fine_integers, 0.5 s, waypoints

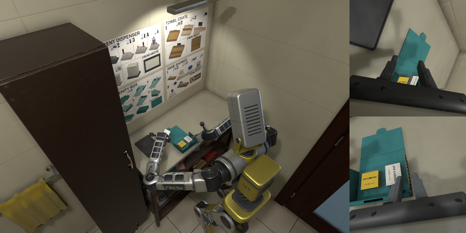R 462 -52 858, 70 8 -71, 11 -99 -1, 24. L 550 136 898, 44 -48 -76, 25 -75 62, 45. Base. Camera -257 662 2032, 58 -43 -69, -60 -80 0
46163,-5158,85795,-28550,-1504,-11809,2364,55001,13645,89807,24387,5089,4701,4504,0,0,0

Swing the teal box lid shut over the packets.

46197,-5301,85792,-28538,-1510,-11799,2364,60699,15871,86523,20105,8621,130,3741,2,3,-1
